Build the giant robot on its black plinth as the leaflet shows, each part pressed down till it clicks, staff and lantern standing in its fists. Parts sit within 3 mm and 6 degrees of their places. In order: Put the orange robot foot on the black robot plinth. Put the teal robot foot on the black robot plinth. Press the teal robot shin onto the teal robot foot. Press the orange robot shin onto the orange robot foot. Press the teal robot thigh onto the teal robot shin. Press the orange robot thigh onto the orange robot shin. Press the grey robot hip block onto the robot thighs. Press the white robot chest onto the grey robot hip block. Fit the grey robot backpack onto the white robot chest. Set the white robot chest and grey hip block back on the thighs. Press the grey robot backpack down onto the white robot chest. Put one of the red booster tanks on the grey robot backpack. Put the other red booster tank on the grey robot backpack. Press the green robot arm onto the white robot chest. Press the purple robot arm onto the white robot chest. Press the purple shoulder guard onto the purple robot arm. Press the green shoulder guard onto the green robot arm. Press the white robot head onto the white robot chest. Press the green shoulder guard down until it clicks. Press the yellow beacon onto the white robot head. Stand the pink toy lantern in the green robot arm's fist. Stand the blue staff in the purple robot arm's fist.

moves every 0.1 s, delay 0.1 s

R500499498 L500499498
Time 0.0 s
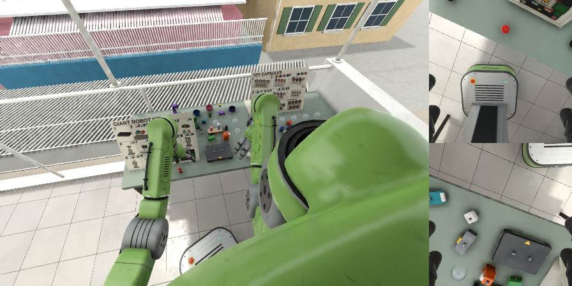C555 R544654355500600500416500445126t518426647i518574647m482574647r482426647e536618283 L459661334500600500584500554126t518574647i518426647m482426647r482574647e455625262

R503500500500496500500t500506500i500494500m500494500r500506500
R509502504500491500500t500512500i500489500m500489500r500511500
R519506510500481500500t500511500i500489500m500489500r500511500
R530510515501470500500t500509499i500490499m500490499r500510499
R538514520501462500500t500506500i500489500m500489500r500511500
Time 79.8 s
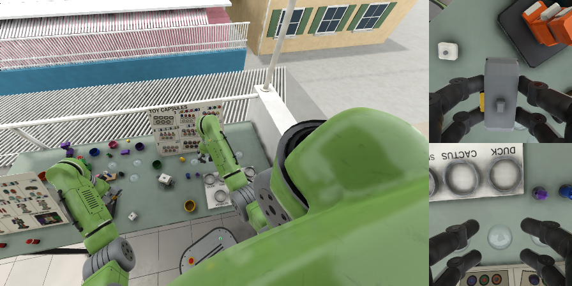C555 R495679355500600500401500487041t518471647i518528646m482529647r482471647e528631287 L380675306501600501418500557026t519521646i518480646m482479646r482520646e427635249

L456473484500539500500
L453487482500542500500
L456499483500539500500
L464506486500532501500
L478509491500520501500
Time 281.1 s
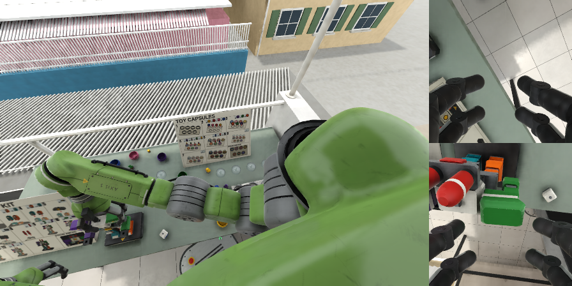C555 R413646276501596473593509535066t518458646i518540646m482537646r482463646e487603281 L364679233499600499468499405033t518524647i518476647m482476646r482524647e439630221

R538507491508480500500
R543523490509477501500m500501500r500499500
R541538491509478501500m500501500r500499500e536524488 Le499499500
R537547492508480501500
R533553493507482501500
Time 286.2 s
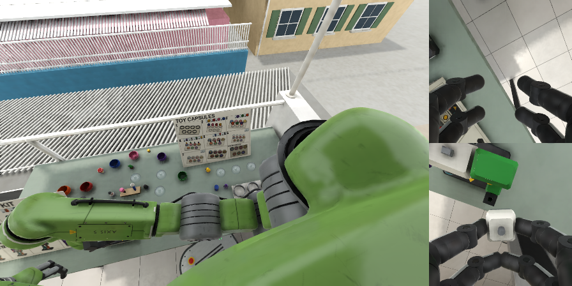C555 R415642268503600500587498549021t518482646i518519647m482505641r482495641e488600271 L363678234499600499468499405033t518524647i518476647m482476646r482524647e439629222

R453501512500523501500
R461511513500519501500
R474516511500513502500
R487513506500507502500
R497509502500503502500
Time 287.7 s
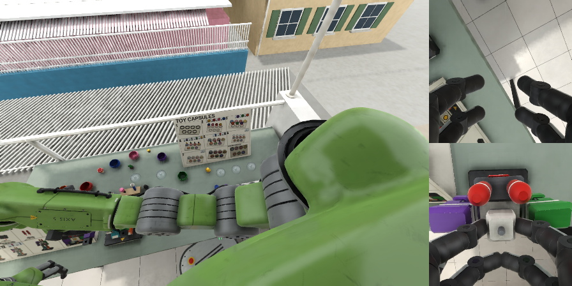C555 R396650273502600500598498520021t518482646i518519647m482505641r482495641e471600273 L364678234499600499468499405033t518524647i518476647m482476646r482524647e439629221

R501507500
R501506500
R502506500
R502507500
R502507500t500529486i500459476r500522486
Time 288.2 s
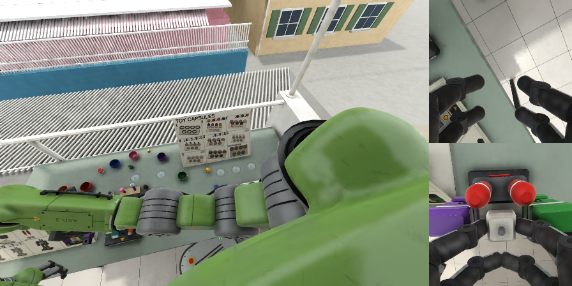C555 R395652274502600500598498520021t518483646i518520647m482505641r482495641e470601273 L363678234499600499468499405033t518524647i518476647m482476646r482524647e439629222

R502507500
R502507500
R502508500499500499500
hold
R503508500
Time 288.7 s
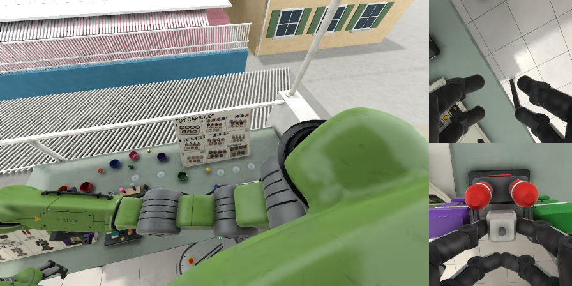C555 R395652274502600500598498519021t518483646i518520646m482505641r482495641e469601274 L363678234499600499468499405033t518524647i518476647m482476646r482524647e438629222

hold
hold
R501501500t500515495i500477491m500488494r500512494
R502501500t500499500i500499500m500499500r500501500
R502500500i500501500m500501500r500499500
R503498500t500499500i500501500m500501500r500499500
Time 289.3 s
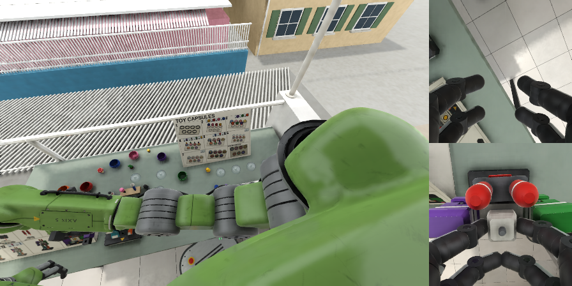C555 R395652273503600500598498520025t518482646i518522647m482507642r482494642e470601273 L364678234499600499468499405033t518524647i518476647m482476646r482524647e439629222

R503497500t500498500i500501500m500501500r500499500
R503497500t500498500i500501500m500502500r500498500
R502494500t500494500i500504500m500510502r500489502
R502490500t500495500i500503500m500513503r500487503
R502483499t500497500i500501499m500512503r500487503
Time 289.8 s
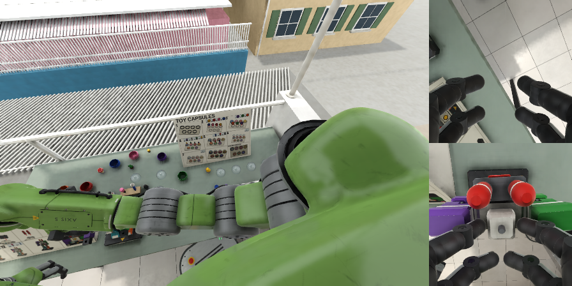C555 R396649274503600499598498520034t518476647i518526647m482515644r482485644e470600274 L364678234499600499468499405033t518524647i518476647m482476646r482524647e439629221

R503478500i500499500m500508503r500491503
R509478501
R516482503i500499500m500503501
R524491505500500501500
R527499506r500499500
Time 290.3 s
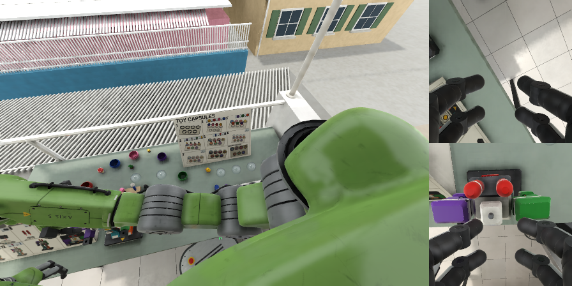C555 R402640275501600499598499520034t518475647i518525647m482524647r482476647e476597274 L364678234500600499468499405033t518524647i518476647m482476646r482524647e440629222

R523505504
R516506503
R508504501
R503501500501500500500
hold
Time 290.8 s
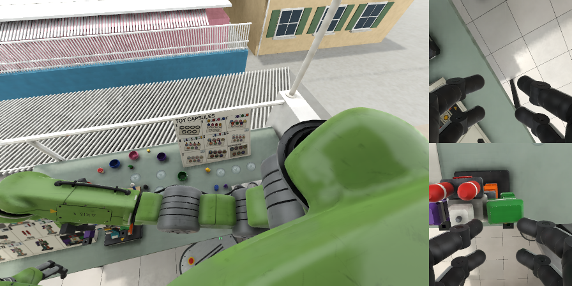C555 R408642276501600500598499520034t518475647i518525647m482524647r482476647e482601274 L363678233499600499468499405033t518524647i518476647m482476646r482524647e439629221

R502500499500500500500
Rt500503500i500497500m500497500r500503500
Rt500505500i500495500m500495500r500505500
Rt500505500i500495500m500495500r500505500
Rt500505500i500495500m500495500r500505500
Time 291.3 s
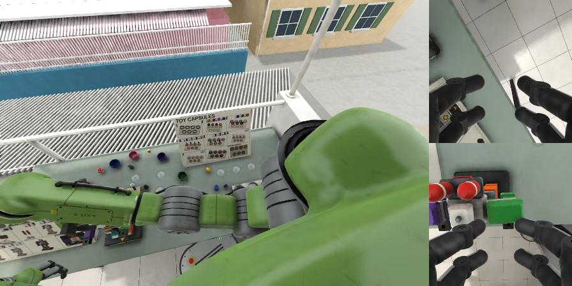C555 R408642276501600500598499520025t518480647i518521647m482520647r482480647e482601274 L364678234499600499468499405033t518524647i518476647m482476646r482524647e439629221

Rt500505500i500495500m500495500r500505500
Rt500505500i500495500m500495500r500505500
Rt500505500i500495500m500495500r500505500
Rt500505500i500495500m500495500r500505500
Rt500505500i500495500m500495500r500505500
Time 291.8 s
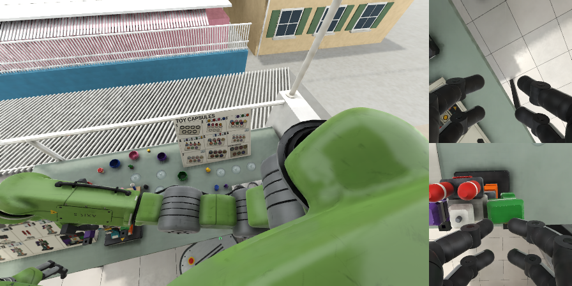C555 R408642276501600500598499520010t518487647i518514647m482513647r482487647e482601275 L364678234499600499468499405033t518524647i518476647m482476646r482524647e439629221

Rt500505500i500495500m500495500r500505500
Rt500505500i500495500m500495500r500505500
Rt500505500i500495500m500494500r500505500
R501500500t500504500i500495500m500495500r500505500
R501504499t500507497i500489495m500489495r500510495
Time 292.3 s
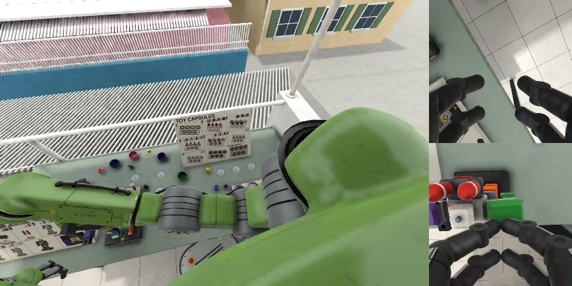C555 R408643276501600500598499520000t518494647i518508647m482507647r482493647e482601275 L364678234499600499468499405033t518524647i518476647m482476646r482524647e439629221

R502509499500500501500t500517491i500475486m500476486r500524486
R502513499t500525484i500464475m500465475r500535475
R502513499t500527483i500462473m500463473r500537474
R502508499
hold
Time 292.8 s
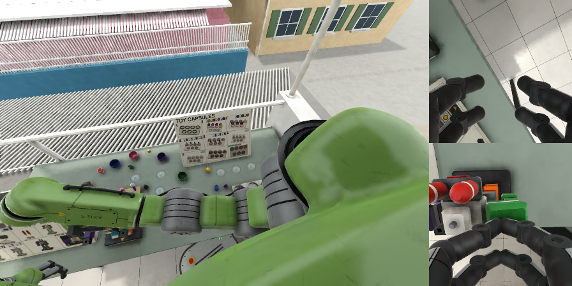C555 R408648276500600499598500520000t518496646i518506646m482505646r482495645e483605274 L364678233499600499468499405033t518524647i518476647m482476646r482524647e439629221

hold
hold
R502501500
R502506500
R502508500
R501505500
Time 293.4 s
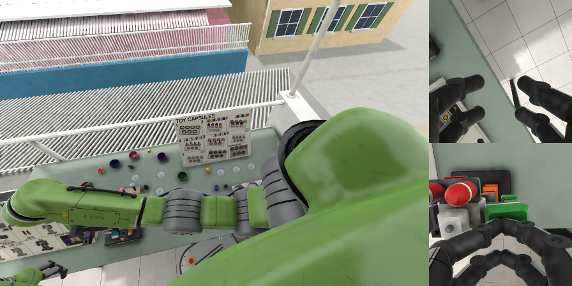C555 R408650276500600500598500520000t518497646i518506646m482505646r482495645e483606274 L364678234499600499468499405033t518524647i518476647m482476646r482524647e439629221

R501506500
R501507500
R502508499
R501509499
R501510500
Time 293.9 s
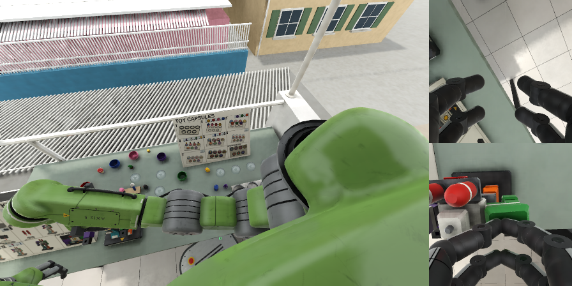C555 R407650276499600500598501519000t518497646i518506646m482505646r482495645e482607274 L363678234499600500468499405033t518524647i518476647m482476646r482524647e438629222

hold
hold
hold
R500498500499500499500
R501495500
R501487500
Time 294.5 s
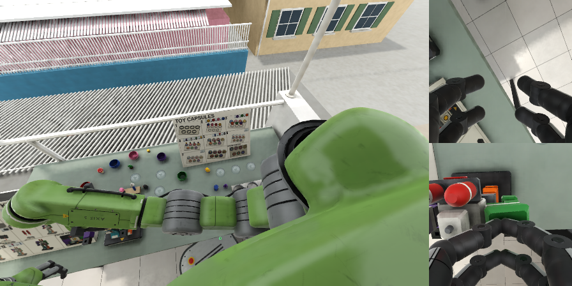C555 R407649276500600500598500519000t518497646i518506646m482505646r482495645e482606274 L363678234499600499468499405033t518524647i518476647m482476646r482524647e438629222

R503480500
R503477500
R503480499
R502488499
hold
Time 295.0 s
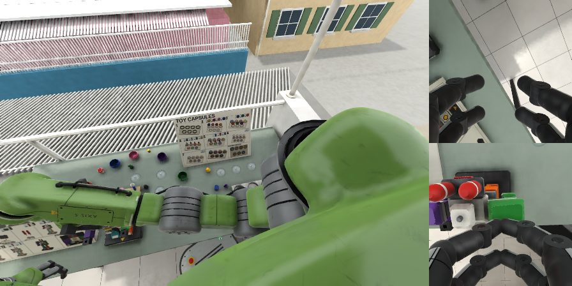C555 R408640276500600500598500519000t518497646i518506646m482505646r482495645e482600274 L364678234499600499468499405033t518524647i518476647m482476646r482524647e439629222

hold
hold
R505496506500499500500t500525484i500463474m500464474 L501498494
R509493514500498500500t500515490i500475484m500476484r500524485e507490506 L501497487e500500499
R515492527500496500500t500494498i500499496m500500496r500499497 L501497477
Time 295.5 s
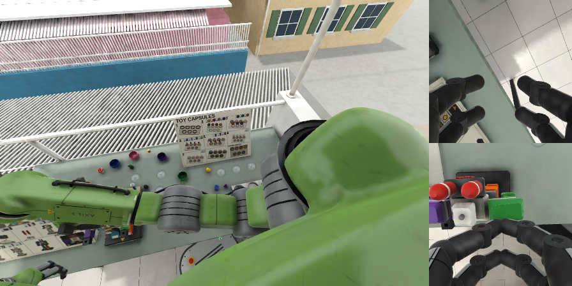C555 R409639278500600500598500520000t518496646i518506646m482505646r482495645e484598276 L364678232499600500468499405033t518524647i518476647m482476646r482524647e440629221

R520493540500494500500t500480501i500518501m500519501r500481501 L499498469
R524497550500493500500t500480501i500521501m500521501r500479501 L498500465500500500500
R526501555500492500500 L498502466
R525505553501492499500 L499503474500500499500
R522506547501493499500 L500502483
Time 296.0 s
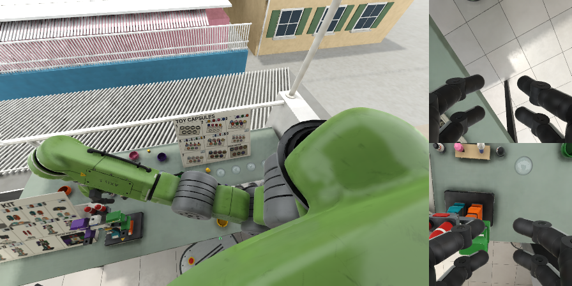C555 R420639302500600499595501532033t518475646i518524646m482525646r482476646e493598285 L362679215500600500468500405033t518524647i518476647m482476646r482524647e438629218

R516505534501495500500 L500500492
R511504521500497500500 L501500497
R507502510
hold
hold
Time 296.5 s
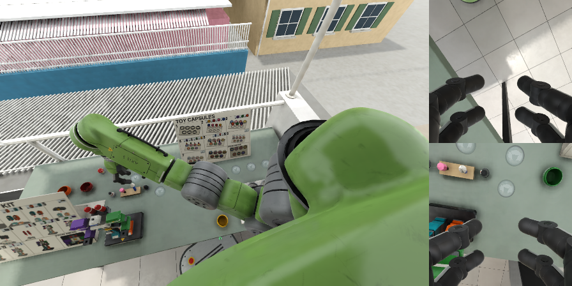C555 R426641315500600499592500538036t518474646i518526646m482526646r482474646e495598289 L362679212500600500468500405033t518524647i518476647m482476646r482524647e437629218

hold
hold
hold
L502499500
hold
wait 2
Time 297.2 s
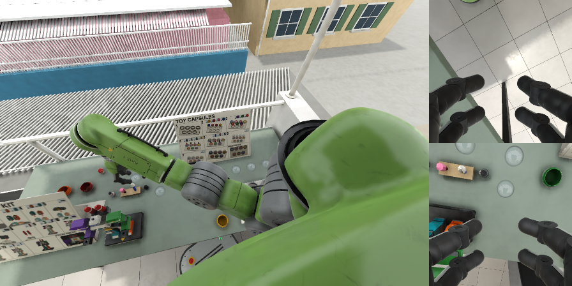C555 R426641315500600500592500538036t518474646i518526646m482526646r482474646e495598289 L362679212500600500468500405033t518524647i518476647m482476646r482524647e437629218

L501499500 B503502500
B511508500
B523517500
B535525500
B543530501
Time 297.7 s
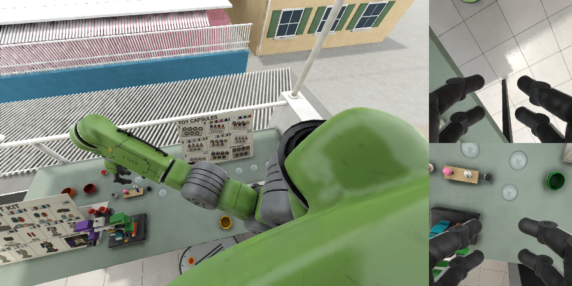C555 R424640316499600500592501538036t518474646i518526646m482526646r482474646e492598290 L360678213499600501468500405033t518524647i518476647m482476646r482524647e434630219

B547533501
B547534501
B544531500
B537526500
B527519500
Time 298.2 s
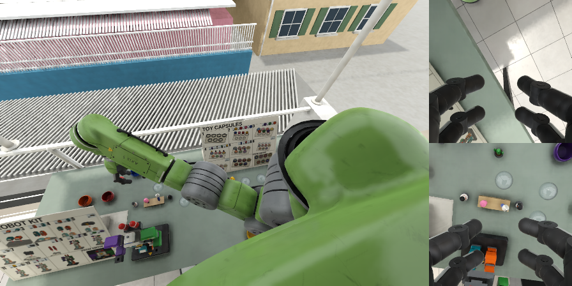C555 R427642315501600499592500538036t518474646i518526646m482526646r482474646e499598288 L363680212501600500468500405033t518524647i518476647m482476646r482524647e440629217

B515511500
hold
hold
hold
hold
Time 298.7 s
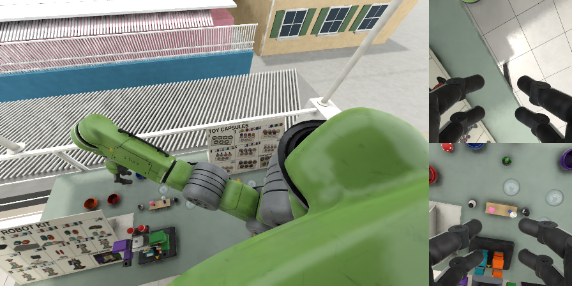C555 R426641315500600500592500538036t518474646i518526646m482526646r482474646e495598289 L362679212500600500468500405033t518524647i518476647m482476646r482524647e437629218

hold
hold
hold
hold
hold
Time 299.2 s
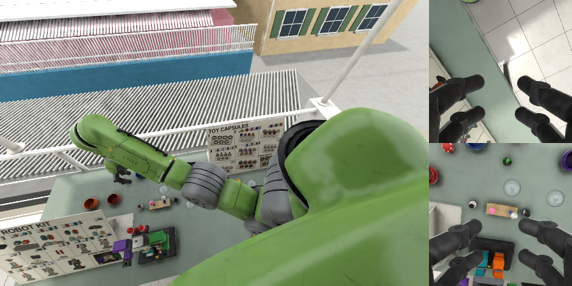C555 R426641315500600499592500538036t518474646i518526646m482526646r482474646e496598288 L362680212501600500468500405033t518524647i518476647m482476646r482524647e438629218

hold
R504504505500499500500
R505511512500498500500
R509520520500497500500
R514528528500496500500
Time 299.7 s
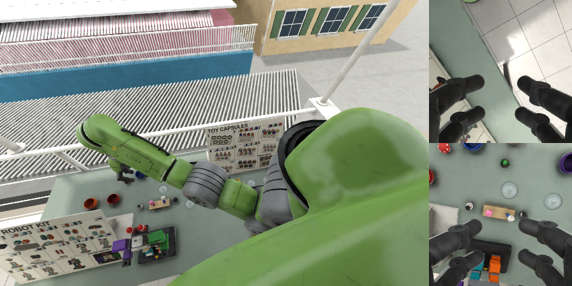C555 R428646320501600500591500541036t518474646i518526646m482526646r482474646e497601290 L362679213500600500468500405033t518524647i518476647m482476646r482524647e437629218

R517535533500496501500
R519539535500495501500
R519541536501495501500
R518542535501495500500
R517544534501495500500
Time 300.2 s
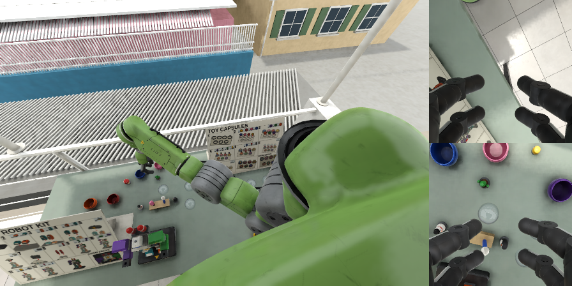C555 R436667339501600499587500549036t518474646i518526646m482526646r482474646e500611297 L361679212500600500468500405033t518524647i518476647m482476646r482524647e437629218

R516543533501495501500
R515541530501495501500
R513536526501496501500
R510527519
R507517512501498501500
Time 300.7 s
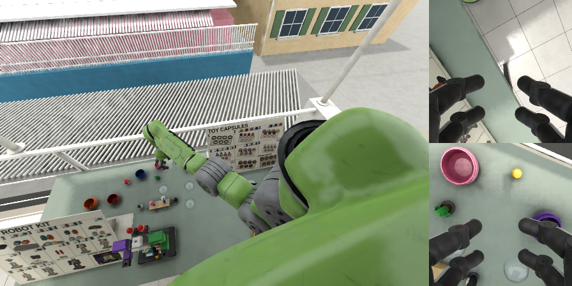C555 R444688354501600499583500555036t518474646i518526646m482526646r482474646e501617303 L362679212500600500468500405033t518524647i518476647m482476646r482524647e437629217

R503507505
R502501501
hold
hold
R500505504 L501499500
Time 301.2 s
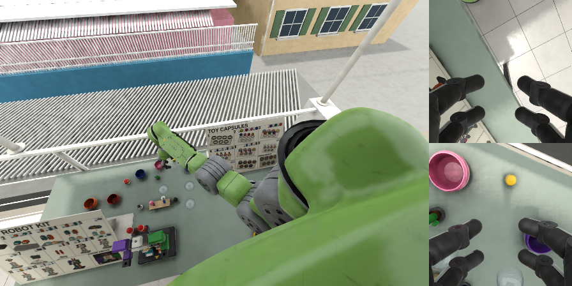C555 R444690355500600500583500556036t518474646i518526646m482526646r482474646e501618304 L362679212500600500468500405033t518524647i518476647m482476646r482524647e437629218

R499512510
R498522517
R497530520
R497532520
R498529516
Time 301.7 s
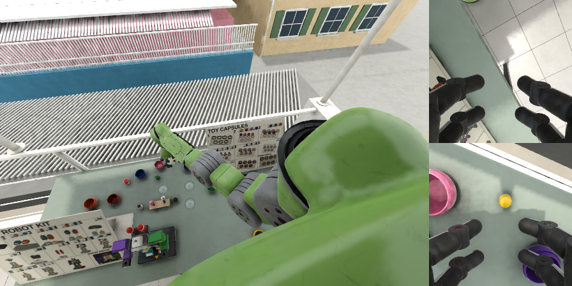C555 R442703364501600500583500556036t518474646i518526646m482526646r482474646e495617313 L361679212500600500468500405033t518524647i518476647m482476646r482524647e437629218

R500521508
R501512502
hold
R501500499
hold
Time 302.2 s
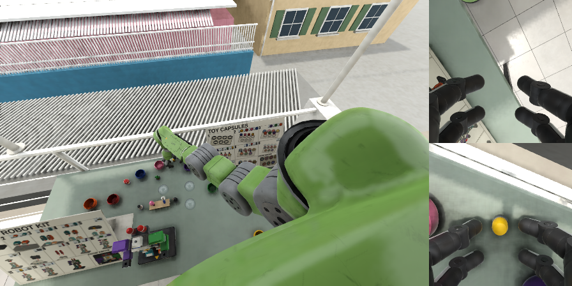C555 R442709366500600500583500556036t518474646i518526646m482526646r482474646e493617316 L362679212500600500468500405033t518524647i518476647m482476646r482524647e437629218

hold
hold
hold
Rt500505500i500495500m500495500r500505500
Rt500510500i500490500m500490500r500510500
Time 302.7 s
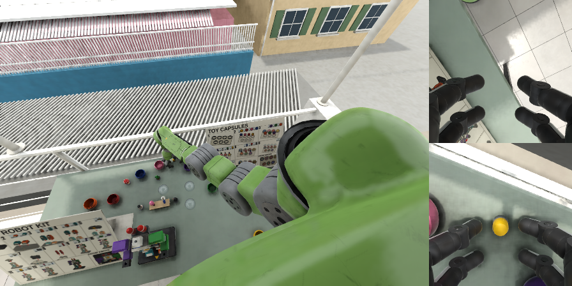C555 R442710366500600500583500556034t518475646i518525646m482526646r482475646e493617316 L362679212500600500468500405033t518524647i518476647m482476646r482524647e437629217

Rt500511500i500489500m500489500r500511500
Rt500510500i500489500m500489500r500511500
Rt500506498i500491497m500491497r500509497
Rt500515493i500478490m500478490r500522490
Rt500524487i500466480m500469481r500531481
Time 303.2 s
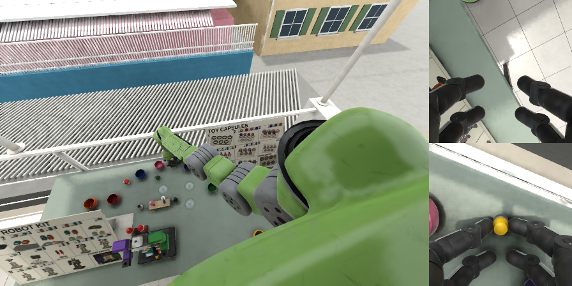C555 R442710366500600500583500556011t518487646i518514646m482507643r482493643e493617316 L362679212500600500468500405033t518524647i518476647m482476646r482524647e437629218

Rt500525485i500465478m500472482r500528482
R502497499t500526486i500464478m500473483
R502493499
R502487494
R503482486500501500500
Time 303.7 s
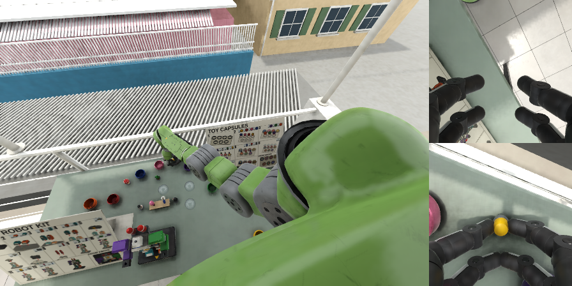C555 R442707365500600500583500556009t518488645i518513645m482505642r482495642e494618314 L362679212500600500468500405033t518524647i518476647m482476646r482524647e437629217

R503476475500502500500
R501470465500504500500
R497465460500508500500
R491460460499511499500
R486457461499513499500e500488482 Le500501500
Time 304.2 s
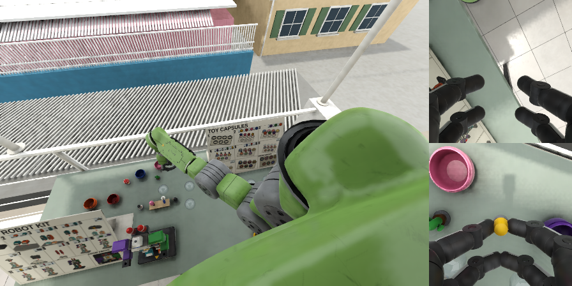C555 R440690348499600501588500547009t518488645i518513645m482505642r482495642e501620300 L361679212500600500468500405033t518524647i518476647m482476646r482524647e437629218

R484455461499515499500
R484455461499516500500
R483455460499516500500
R483456459499516499500
R483457458499516499500
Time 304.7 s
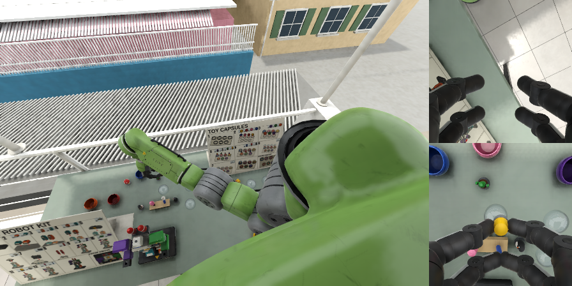C555 R431667327500600501598500520009t518488645i518513645m482505642r482495642e500614291 L362680212501600500468500405033t518524647i518476647m482476646r482524647e437630218

R482458457499516500500
R482458457499517500500
R482460456499517500500
R481461455499517500500
R482463456499517500500
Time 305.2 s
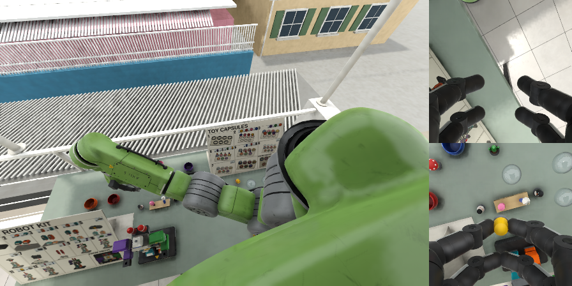C555 R421645303499600501599501489009t518488645i518513645m482505642r482495642e493604284 L362680212500600500468500405033t518524647i518476647m482476646r482524647e437630218

R484467460499516500500
R487474468499513500500
R492483477499508500500
R497490487500505500500
R500495496500502500500
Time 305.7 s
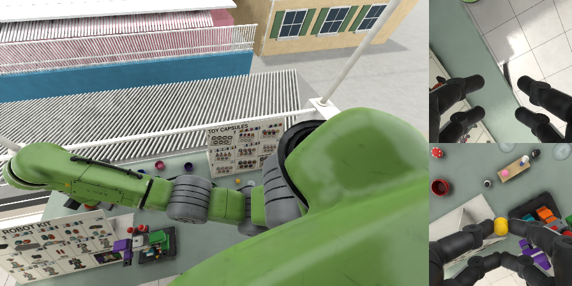C555 R414634289500600501595500468009t518488645i518513645m482505642r482495642e487597279 L362680213500600500468500405033t518524647i518476647m482476646r482524647e438630218

hold
R502500500
hold
hold
B499500500
B492500500
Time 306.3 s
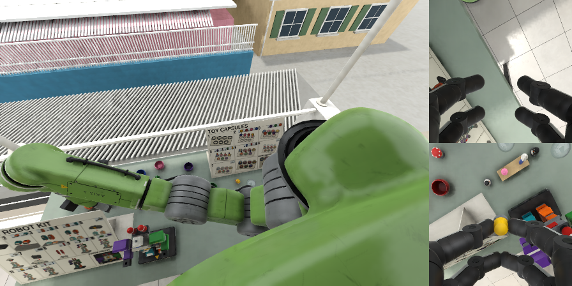C555 R414633288500600500595500468009t518488645i518513645m482505642r482495642e487596279 L362680213500600500468500405033t518524647i518476647m482476646r482524647e437630218

B478499500
B463499500
B452498500
Re498493502 B446498499
Re498493502 Le497501500 B446498499
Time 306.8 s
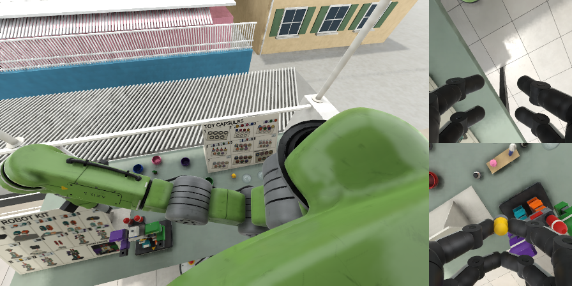C555 R415633287500600500595500468009t518488645i518513645m482505642r482495642e491596274 L363680211500600500468500405033t518524647i518476647m482476646r482524647e441630214

B451499500
B461499500
B476499500
B491500500
hold
